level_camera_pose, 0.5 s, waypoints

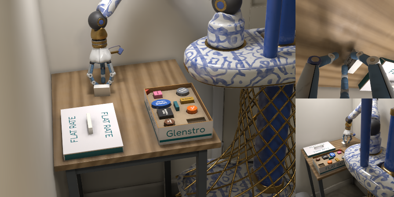R -224 918 1756, 0 99 -15, 1 -15 -99, 35, tips 0 -26 147, 22 13 147, -22 13 146. Base. Camera 959, -2 50 87, 100 5 0
R444730689500599485501485401035t500500500i500500500m500500500 B500500500

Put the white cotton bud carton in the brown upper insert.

R444726680500599485501485401036
